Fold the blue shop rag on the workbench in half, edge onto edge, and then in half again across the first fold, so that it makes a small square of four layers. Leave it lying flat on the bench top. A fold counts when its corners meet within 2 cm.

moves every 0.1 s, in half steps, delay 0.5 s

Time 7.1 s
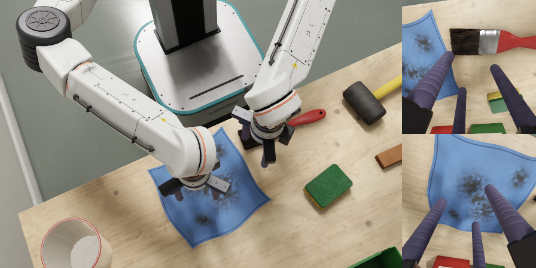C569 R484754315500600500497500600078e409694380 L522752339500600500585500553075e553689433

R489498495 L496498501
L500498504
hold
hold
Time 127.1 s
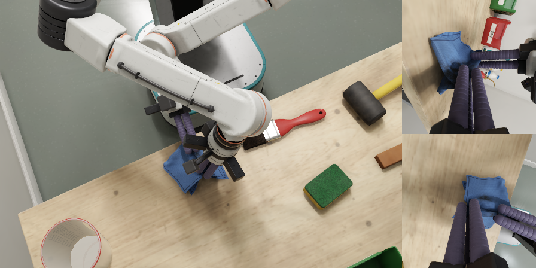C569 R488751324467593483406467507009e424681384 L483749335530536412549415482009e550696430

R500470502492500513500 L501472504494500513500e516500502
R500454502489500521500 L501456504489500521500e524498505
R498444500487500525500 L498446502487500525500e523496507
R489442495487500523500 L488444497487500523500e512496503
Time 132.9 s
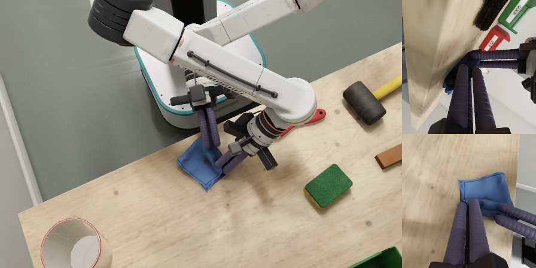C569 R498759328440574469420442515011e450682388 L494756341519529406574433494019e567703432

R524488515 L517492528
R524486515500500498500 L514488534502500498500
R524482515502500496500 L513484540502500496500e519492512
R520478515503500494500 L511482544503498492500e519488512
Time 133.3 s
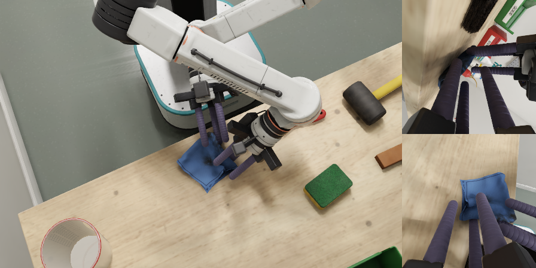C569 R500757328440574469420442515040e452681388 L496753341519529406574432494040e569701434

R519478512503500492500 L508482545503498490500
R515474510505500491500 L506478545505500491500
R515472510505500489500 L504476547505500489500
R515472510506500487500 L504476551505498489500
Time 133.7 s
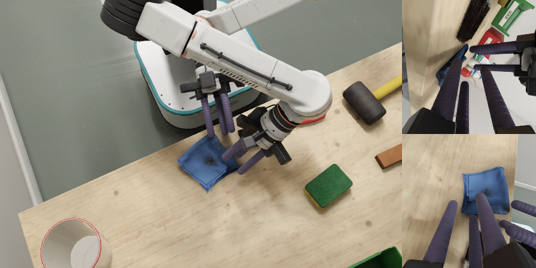C569 R505754331441574469420442514040e456681390 L500751348519529406573432494040e574698436

R513474510505500489500 L504476549505498489500e503478510
R511478509505500491500 L503480537505500491500
R507486507503500494500 L503488525505500495500
R504494502 L500494512
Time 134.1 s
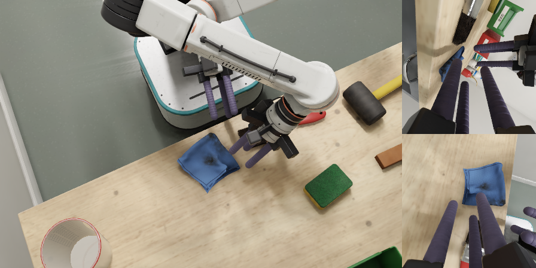C569 R510749333446579472416447512040e457679391 L502747357521531407568427491040e577694440

L500496504500498498500
hold
hold
hold
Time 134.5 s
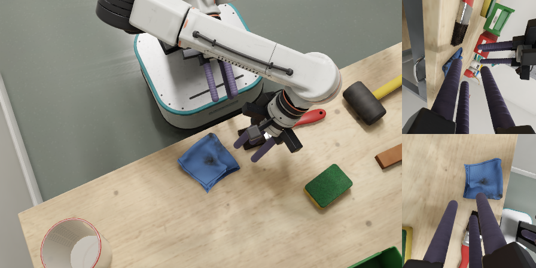C569 R513744335452584475412453511040e454677391 L503743366523533408562423488040e577688442

hold
R486494498501508490511 L512490518506502501505
R469492492502520480532 L526482535512502501514
R453488486502532468500 L541474556518502500500e562482550
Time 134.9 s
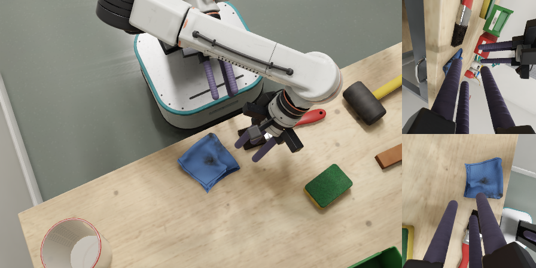C569 R513744335452584475412454510040e454677391 L503743367524533409562422488040e577686443

R444490483503538460540 L550468569524504499509e576482568
R438496478505542458500 L557464576528504499500e579482580
R438508478507542461510 L557464576528504499509e574486584
R438528478508540465500e396562475 L557464574528504499500e568492585
R442548481510536469503 L556466571528502501507e560496584
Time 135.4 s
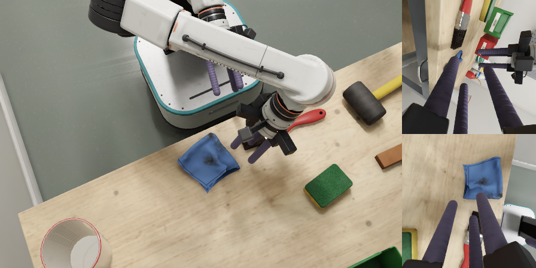C569 R510744333457588479410460517049e448677389 L506741371523537410562423484054e581684446

R454558482509528477500 L550470565524502501500e549498577
R469558488506520483505 L543474556520502500500e538502563
R486552496 L530482538514502500500
R498540498500502498500 L514492518508500499500
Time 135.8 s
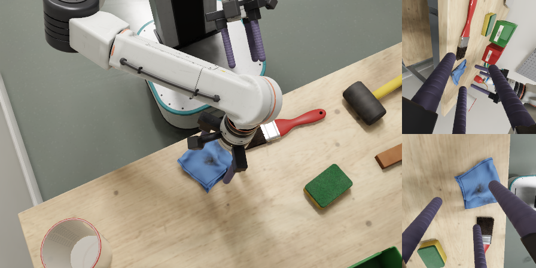C569 R497743329481598491411487544098e423683383 L518734386521554418561427468072e597680463

R504524499
R502512500
R500504502
R500500502500500500503
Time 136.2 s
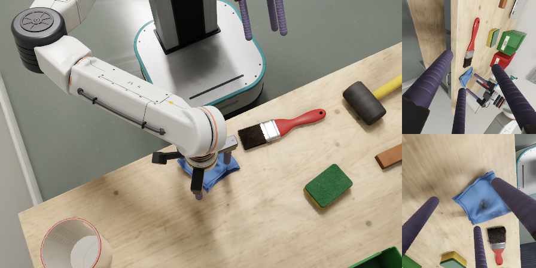C569 R487755325499600500422499562106e406697380 L528727400518567428560435454079e608679481

hold
hold
hold
hold
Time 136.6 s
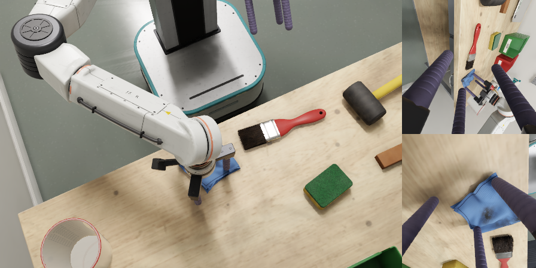C569 R487762324500600500422500563106e405700379 L530727402518570430560436452079e609679483

hold
R501486504
R500470504
R496456501
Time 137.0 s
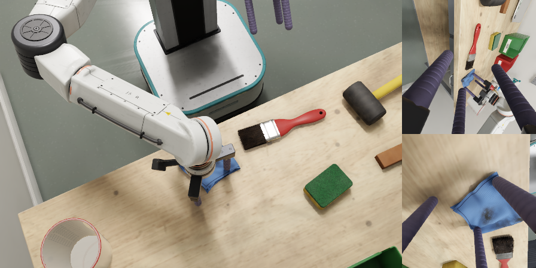C569 R487762324500600500422500563109e405700379 L530727402518570431560436452079e609679483

R490446503
R475448505
R459454505
R447462505
R441466507
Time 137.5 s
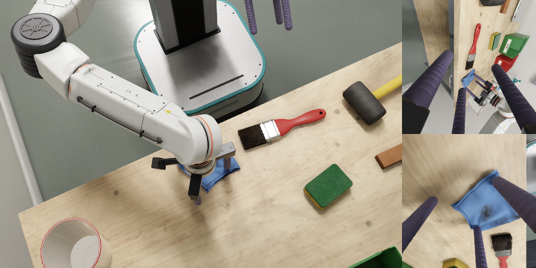C569 R487760324500600500422500563109e405699380 L530727402518570431560436452079e609679483

R437468506
R433468506
R431470505
R435472508
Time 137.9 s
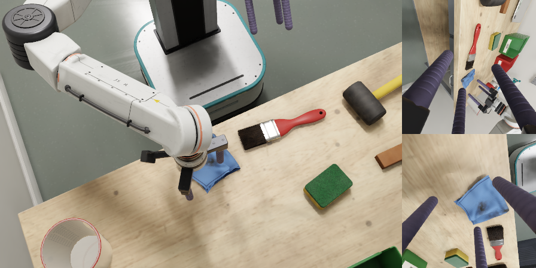C569 R481749324500600500422500563109e402694382 L530727402518570431560436452079e609679483

R449478506
R467484504
R485492504
hold
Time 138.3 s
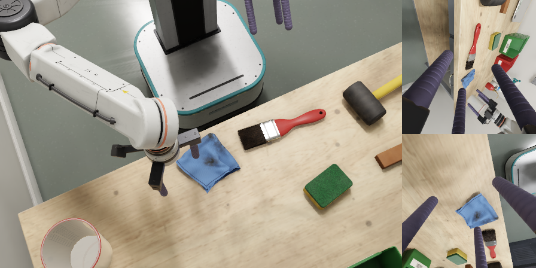C569 R469743325500600500422500563109e391692387 L530727402518570431560436452079e609679483

L501498504
hold
hold
hold
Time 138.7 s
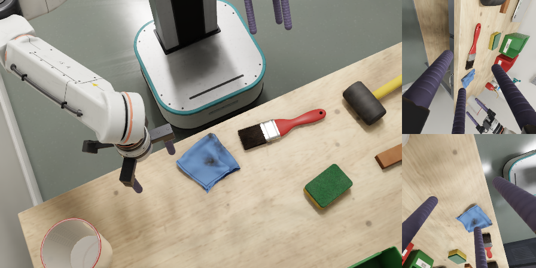C569 R456738326501600500422500563109e384691391 L530726402518570431560436452079e609679483

hold
hold
hold
hold
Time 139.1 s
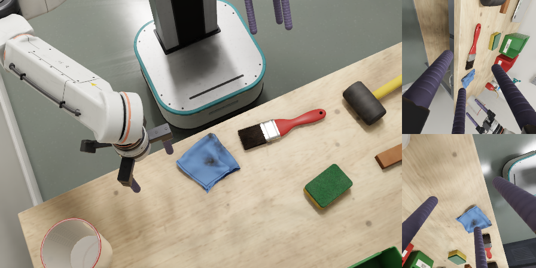C569 R455737326500600500422500563109e383691391 L530726402518570431560436452079e609679483

hold
hold
hold
hold
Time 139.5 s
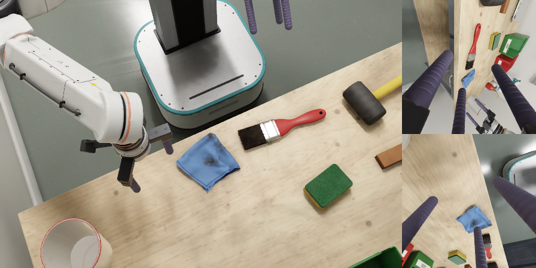C569 R455737326500600500422500563109e383691391 L530726402518570431560436452079e609679483

hold
hold
hold
hold
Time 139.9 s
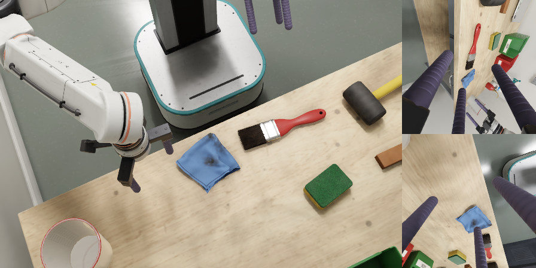C569 R455737326500600500422500563109e383691391 L530726402518570431560436452079e609679483

done
